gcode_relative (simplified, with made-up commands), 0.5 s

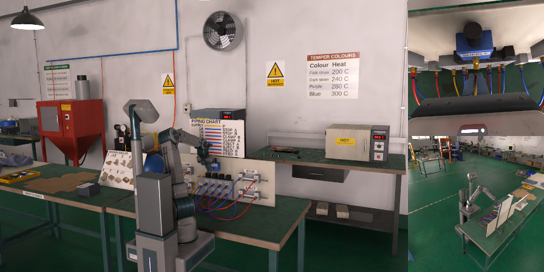R 630 156 1047, 48 0 -88, 1 -100 0, 8. Base. Camera -1289 -938 1625, 85 50 -16, 50 -86 -3

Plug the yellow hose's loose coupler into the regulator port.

G91 G1 X7.0 Y-0.2 Z-0.5 A0.0 B0.0 C0.0 S9.1
